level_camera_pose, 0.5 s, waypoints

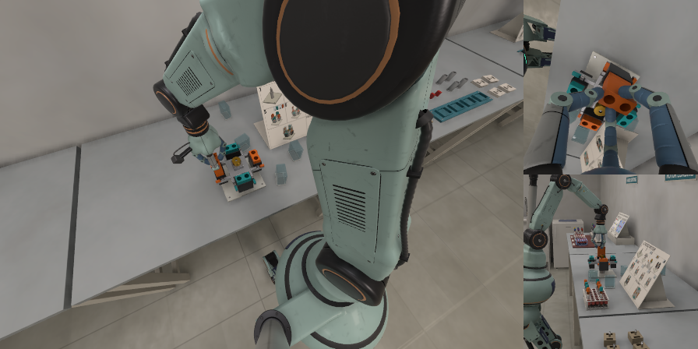R -156 484 325, 6 100 -2, -38 4 93, 27, tips 0 -20 145, 19 10 146, -19 11 145. Base. Camera 665, 0 87 50, 100 0 0
R461621331506600498462504593027t500500500i500500500m500500500 B500500500

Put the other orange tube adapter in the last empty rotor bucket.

R461624331506600498462504593012t500510495i480492490m520493490
